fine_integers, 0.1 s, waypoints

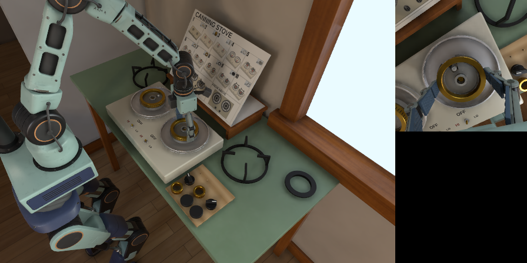R 446 -117 100, 0 0 -100, -28 -96 0, 104. Base. Camera 28 -707 895, 42 51 -75, 78 -62 1
44562,-11738,10004,-31076,4369,22,10393,0,0,0

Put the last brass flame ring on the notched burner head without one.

44562,-11738,10004,-31062,4371,7,11483,-44,28,3
